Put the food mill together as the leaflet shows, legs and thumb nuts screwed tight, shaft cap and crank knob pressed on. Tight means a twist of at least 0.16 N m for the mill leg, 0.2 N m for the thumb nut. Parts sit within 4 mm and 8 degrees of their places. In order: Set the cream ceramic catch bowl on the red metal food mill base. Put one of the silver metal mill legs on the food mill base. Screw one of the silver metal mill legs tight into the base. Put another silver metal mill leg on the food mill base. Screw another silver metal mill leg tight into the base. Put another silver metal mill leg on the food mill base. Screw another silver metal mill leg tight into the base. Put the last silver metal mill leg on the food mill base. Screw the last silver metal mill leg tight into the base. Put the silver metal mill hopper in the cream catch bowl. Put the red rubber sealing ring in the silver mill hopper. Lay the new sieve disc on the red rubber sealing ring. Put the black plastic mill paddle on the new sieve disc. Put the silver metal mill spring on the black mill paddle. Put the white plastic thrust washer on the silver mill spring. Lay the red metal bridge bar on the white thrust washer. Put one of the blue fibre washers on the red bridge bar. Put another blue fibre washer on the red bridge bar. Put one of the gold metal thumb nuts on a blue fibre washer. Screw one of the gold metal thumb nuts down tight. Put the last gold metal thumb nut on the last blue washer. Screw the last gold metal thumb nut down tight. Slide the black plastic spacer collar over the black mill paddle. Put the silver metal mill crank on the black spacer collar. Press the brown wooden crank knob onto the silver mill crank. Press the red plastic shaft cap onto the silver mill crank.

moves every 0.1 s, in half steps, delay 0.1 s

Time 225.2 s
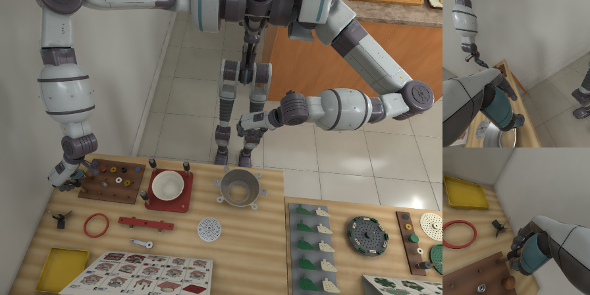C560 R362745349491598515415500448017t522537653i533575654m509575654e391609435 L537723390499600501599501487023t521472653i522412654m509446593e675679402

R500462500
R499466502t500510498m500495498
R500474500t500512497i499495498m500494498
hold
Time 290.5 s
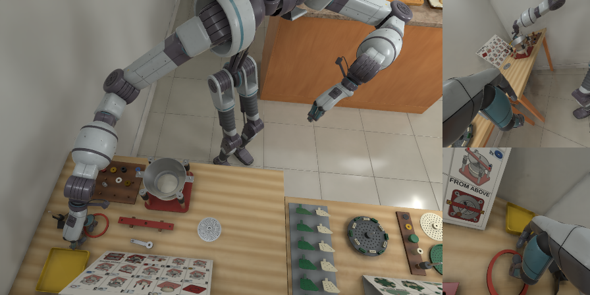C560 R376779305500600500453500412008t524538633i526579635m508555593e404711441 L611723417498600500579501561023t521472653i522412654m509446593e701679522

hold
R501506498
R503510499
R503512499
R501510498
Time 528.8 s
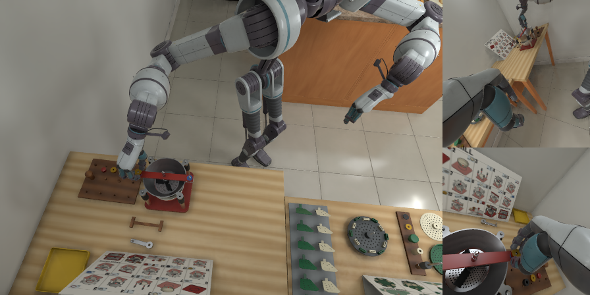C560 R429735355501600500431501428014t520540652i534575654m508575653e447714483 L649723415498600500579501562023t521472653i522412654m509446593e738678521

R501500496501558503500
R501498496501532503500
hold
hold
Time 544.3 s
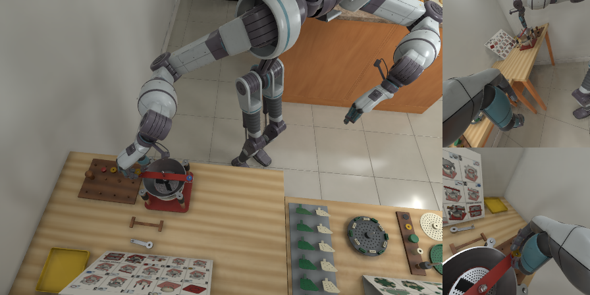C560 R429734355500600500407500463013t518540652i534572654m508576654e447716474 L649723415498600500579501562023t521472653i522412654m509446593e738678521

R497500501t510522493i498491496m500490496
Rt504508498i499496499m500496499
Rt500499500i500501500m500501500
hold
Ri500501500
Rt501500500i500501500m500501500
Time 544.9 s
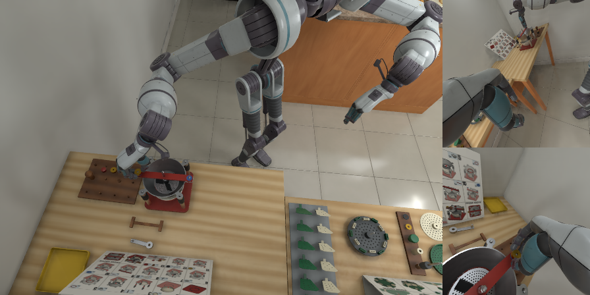C560 R428734355500600500407500463018t517537653i534575654m508578654e447716474 L649723415498600500579501562023t521472653i522412654m509446593e738678521

Rt501498500i500503500m500503500
Rt502495500i500508500m500506500
Rt503494500i499510500
Rt503497500i499507500m501503500
R502498501i500502500
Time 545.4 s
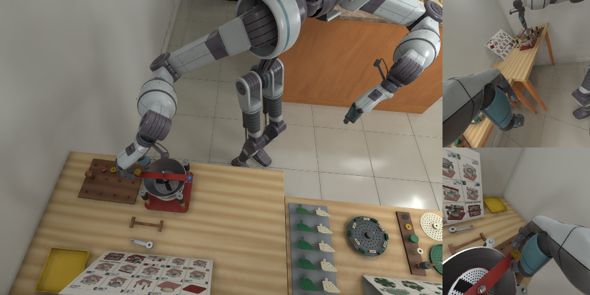C560 R428734355500600500407500464031t520532653i534584654m508583654e447716474 L649723415498600500579501562023t521472653i522412654m509446593e738678521

R502478501
R501456498
R501452498
R500466500
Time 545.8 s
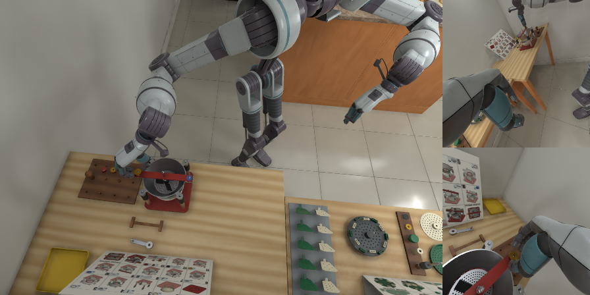C560 R429728355500600500407500464030t521532653i534584654m509583654e445715472 L649723415498600500579501562023t521472653i522412654m509446593e738678521

R500484500
hold
hold
R500500500
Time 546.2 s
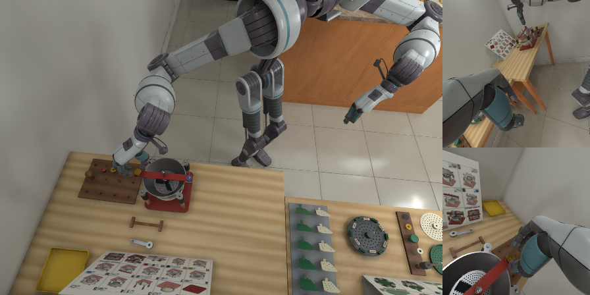C560 R428726355500600500407500464030t521532653i534584654m509583654e445714471 L649723415498600500579501562023t521472653i522412654m509446593e738678521

hold
B500500498
B502499491
B504499479
B506498466
B507497454
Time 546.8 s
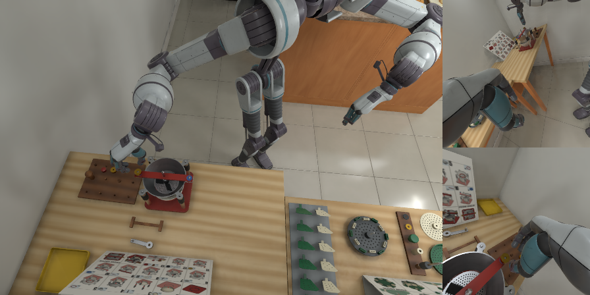C560 R422726362500600500405500468030t521532653i534584654m509583654e444714476 L646723411498600500582502558023t521472653i522412654m509446593e739678512

B509495444
B511495435
B512494427
B513494421
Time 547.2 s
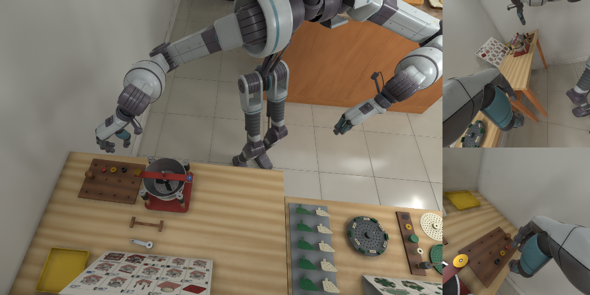C560 R403726386500600500401500485030t521532653i534584654m509583654e444714495 L632723396498600500590501543023t521472653i522412654m509446593e741678480

B513493417
B513494415
B513493415
B513494417
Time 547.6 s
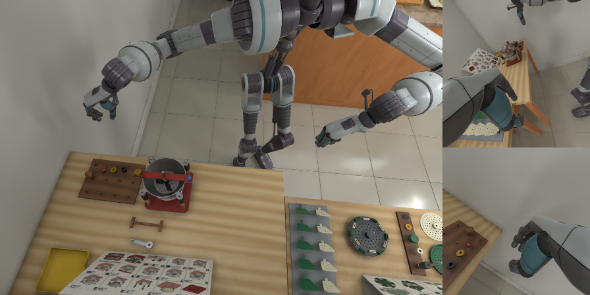C560 R384726424500600500400500509030t521532653i534584654m509583654e450714521 L609723380498600501598501520023t521472653i522412654m509446593e735678436

B513494421
B512495426
B511495433
B510495442
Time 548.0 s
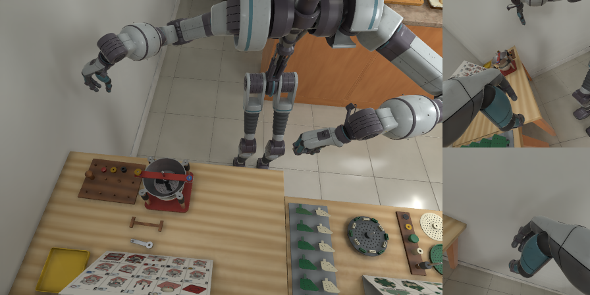C560 R376726460500600500404500529030t521532653i534584654m509583654e460715541 L586723370499600501600501500023t521472653i522412654m509446593e721678399

B508496452
B506497464
B504499476
B502500488
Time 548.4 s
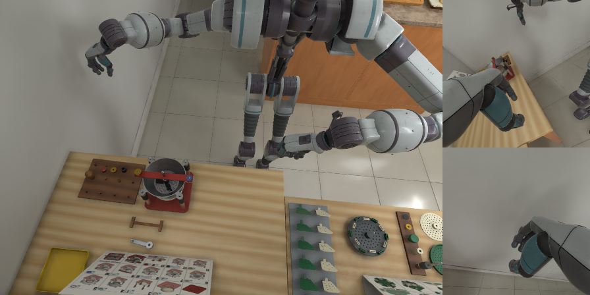C560 R374726480500600500408500539030t521532653i534584654m509583654e467715551 L573723368499600501599501489023t521472653i522412654m509446593e711678381

hold
hold
hold
hold
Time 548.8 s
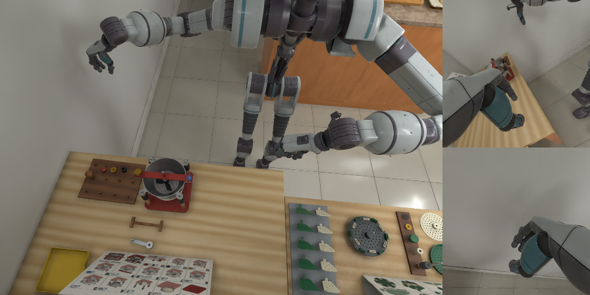C560 R374726481500600500408500540030t521532653i534584654m509583654e467714552 L573723368499600501599501488023t521472653i522412654m509446593e710678380

hold
hold
hold
R503496482500490500500t500499500i500501500m500501500
R504494461500480500500
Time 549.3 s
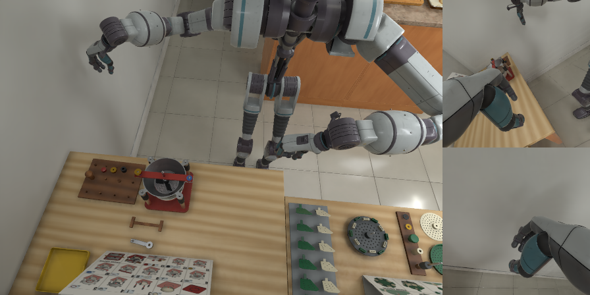C560 R374726481500600501408500540030t521532653i534584654m509583654e467714552 L573723368499600501599501488023t521472653i522412654m509446593e710678380

R505492442500470500500
R505492431500464500500
R507492426500460500500e477488493
R508492424498460499500e474484494
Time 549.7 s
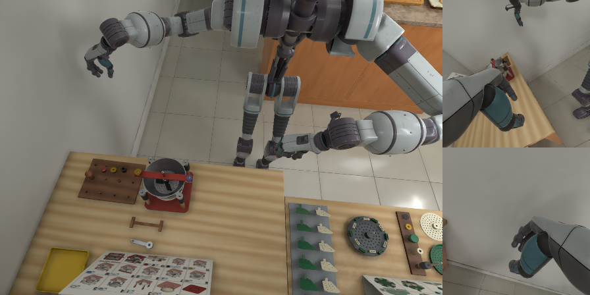C560 R375724469500600501402500519032t521532653i534584654m509584654e463713550 L573723368499600501599501488023t521472653i522412654m509446593e710678380

R507492426498460499500
R507494426498460499500
R508496424498458499500
R508500424498458499500
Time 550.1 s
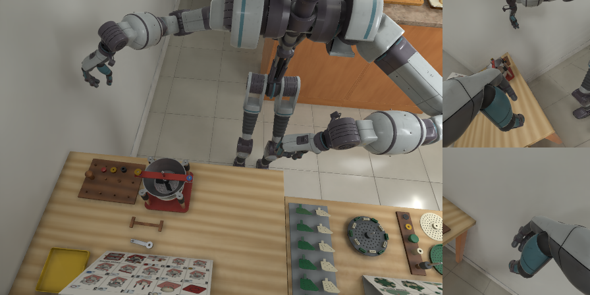C560 R376723454500600501400500492032t521532653i534584654m509584654e457710548 L573723368499600501599501488023t521472653i522412654m509446593e710678380

R508502424497460501500e473488485
R509506426498460499500
R509510426498460499500
R509516426498460499500
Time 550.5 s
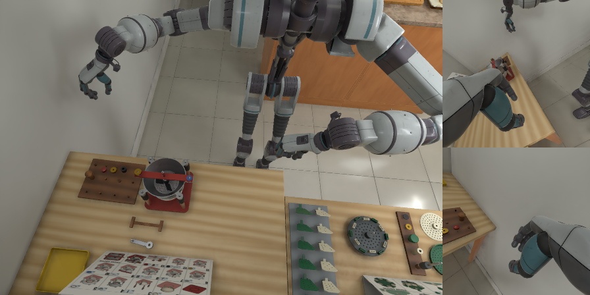C560 R378723439500600501407500464032t521532653i534584654m509584654e451707544 L573723367499600501599501488023t521472653i522412654m509446593e710678380

R509520426498460499500
R507522428498460499500
R506524429498460499500
R508528430498460499500e469484480
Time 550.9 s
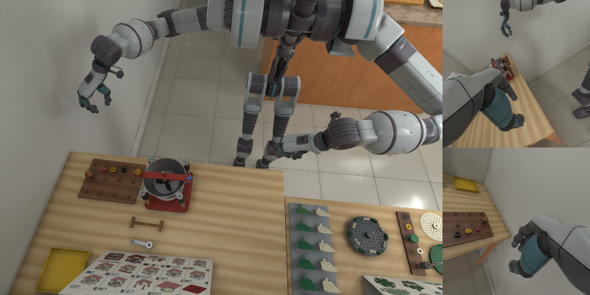C560 R380727424500600501420501440032t521532653i534584654m509584654e445705539 L573723368499600501599501488023t521472653i522412654m509446593e710678380

R510530431498460499500
R507534432498460499500
R507534432496460499500
R506536434498460499500
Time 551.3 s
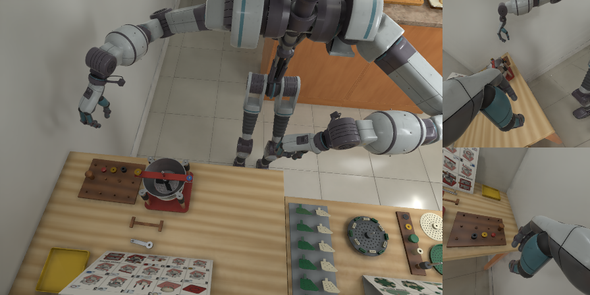C560 R381733410500600501440501420032t521532653i534584654m509584654e438702534 L573723368499600501599501488023t521472653i522412654m509446593e710678380

R506538436498460499500
R506538436498460499500
R506540436498460499500
R506542436498460499500
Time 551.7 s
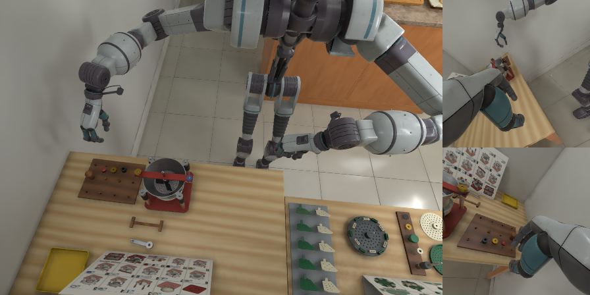C560 R383741397500600501465501406032t521532653i534584654m509584654e430698525 L573723368499600501599501488023t521472653i522412654m509446593e710678380

R505542438498460499500
R507542438498460499500
R507542438498462499500
R505542442498464499500
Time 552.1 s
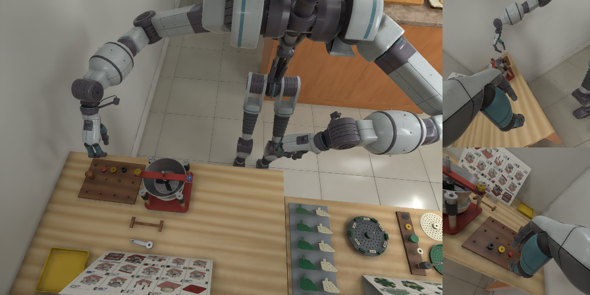C560 R384749385500600501492501400032t521532653i534584654m509584654e423695514 L573723368499600501599501488023t521472653i522412654m509446593e710678380

R502536449498468499500
R503528460498474499500
R502518473498482499500e484490468
R501512486500490500500
